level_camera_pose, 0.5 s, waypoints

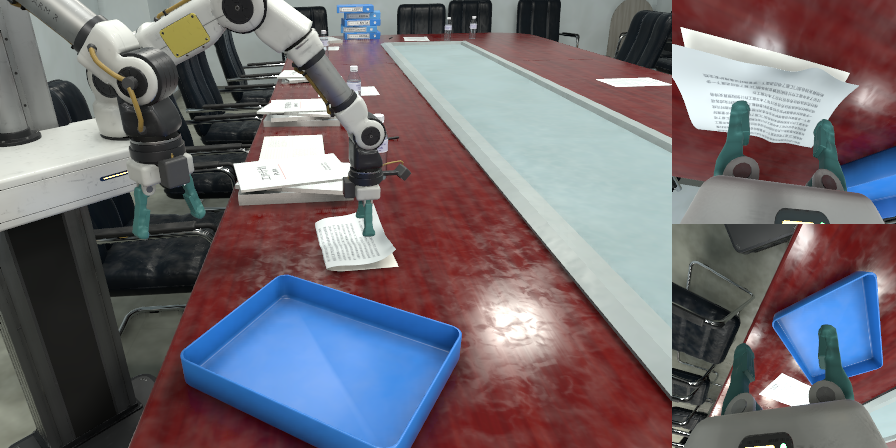R -237 304 647, 0 100 0, 69 0 72, 72. L 53 467 964, 0 100 1, 12 1 -99, 72. Camera 535, -1 44 90, 100 2 0
R441576412500600500569500572072 L513617491500600501512501401072

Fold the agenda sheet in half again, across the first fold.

L521629492500600501512500401072
